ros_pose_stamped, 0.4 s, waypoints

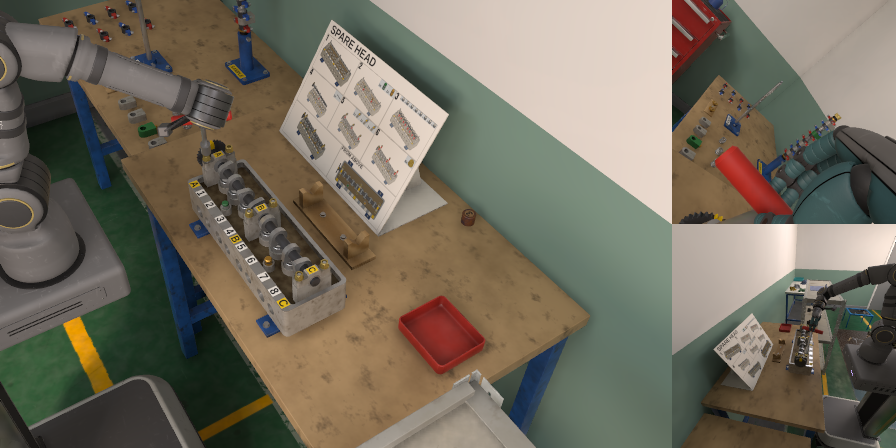R 404 37 299, 13 32 -94, 27 90 34, 14, tips 13 24 104, 17 52 105, 3 51 105. Base. Camera 29 -981 1101, 39 58 -72, 84 -54 2
pose: {position: {x: 0.4036, y: 0.0368, z: 0.2987}, orientation: {x: 0.148, y: 0.973, z: 0.171, w: 0.039}}
gripper: {position: 0.0142}
thumb: {thumb_x: 0.0129, thumb_y: 0.0244, thumb_z: 0.1038}
index: {index_x: 0.0175, index_y: 0.0516, index_z: 0.1046}
middle: {middle_x: 0.0031, middle_y: 0.0509, middle_z: 0.1052}
base: {forward: 0.0000, left: 0.0000, turn_left: 0.000}

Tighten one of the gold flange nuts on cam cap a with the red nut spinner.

pose: {position: {x: 0.4026, y: 0.0376, z: 0.2923}, orientation: {x: 0.134, y: 0.976, z: 0.166, w: 0.044}}
gripper: {position: 0.0005}
thumb: {thumb_x: 0.0132, thumb_y: 0.0405, thumb_z: 0.0982}
index: {index_x: 0.0169, index_y: 0.0429, index_z: 0.1013}
middle: {middle_x: 0.0038, middle_y: 0.0431, middle_z: 0.1014}
